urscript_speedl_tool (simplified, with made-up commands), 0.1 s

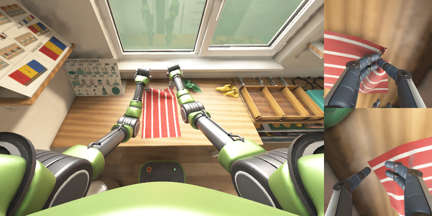R 85 707 671, 0 100 -2, -11 -2 -99, 32, tips 0 -25 146, 12 24 147, -12 24 147. L -121 686 610, 0 100 -3, -10 3 99, 0, tips 0 5 145, 12 -5 147, -12 -5 147. Base. Head 0 58. Camera 1549, 0 85 53, 100 0 0

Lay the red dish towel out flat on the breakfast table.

right: speedl(in_tool([0.000, 0.000, 0.000, 0.00, 0.00, 0.00]), a=5)
right: rq_move(190)
right: set_thumb([0.000, 0.000, 0.000])
right: set_index([0.000, 0.000, 0.000])
right: set_middle([0.000, 0.000, 0.000])
left: speedl(in_tool([0.000, 0.000, 0.000, 0.00, 0.00, 0.00]), a=5)
left: rq_move(255)
left: set_thumb([0.000, 0.000, 0.000])
left: set_index([0.000, 0.000, 0.000])
left: set_middle([0.000, 0.000, 0.000])
set_base([0.000, 0.000, 0.00])
set_head([0.00, 0.00])
